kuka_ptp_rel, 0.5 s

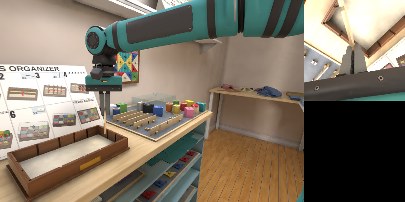R joints 10 1 97 0 81 48, 661 -104 973, 0 0 -100, 85 53 0, 3. Camera 365 355 1136, 27 -94 -22, -96 -28 4

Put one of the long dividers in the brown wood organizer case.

PTP_REL {A1 -3.73, A2 1.70, A3 -1.95, A4 0.13, A5 0.09, A6 22.90}
GRIP(0.3)
